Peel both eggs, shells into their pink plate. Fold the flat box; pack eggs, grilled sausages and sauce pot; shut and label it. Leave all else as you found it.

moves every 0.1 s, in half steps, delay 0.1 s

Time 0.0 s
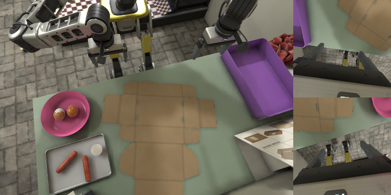C569 R468638341500600500403500476110e401609347 L566625346500600500403500476110e597597405

hold
B500500495
B500500483
B500500466
R497500499 L497500499 B500500450
L496500497 B500500439
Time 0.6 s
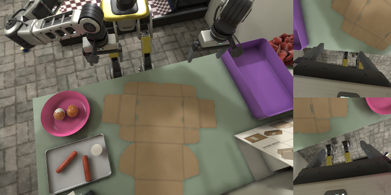C569 R462638342500600500401500483110e397609350 L559625340500600500402500483110e595597400

R498500501 B500500432
B500500431
B500500434
B500500443
B500500455
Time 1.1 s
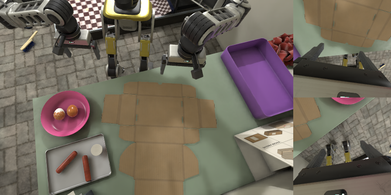C569 R438638349500600500400500507110e377609372 L532625323500600500400500507110e581597372

B500500471
L503500501 B500500487
R502500499
L503500501
hold
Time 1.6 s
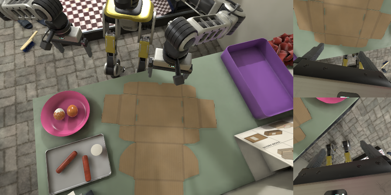C569 R431638352500600500401500515110e371609382 L523625319500600500401500514110e575597363

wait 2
R503500501
R505502502502504495500
R512504505506508490500
R519504506507514485500e496504505
R527502508510518481500e496504505
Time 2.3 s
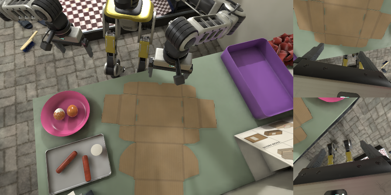C569 R432638352504600502402503517110e371610382 L523625319500600500401500514110e575597363

R533502510514522476500e496504505
R540500510519528472500e491512509
R546494509521534468500e491512509
R551488511526540463500e489512513
R555482509533544459500e491516512
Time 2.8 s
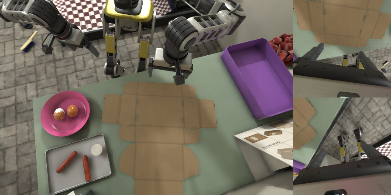C569 R442638355528595512411521541110e369611384 L523625319500600500401500514110e575597363

R557470503541548457500e491516512
R557460496548554455500e488520516
R553446485554558452500e488518516
R547436474562562450500e487518518
R537426459570564448500e487516518
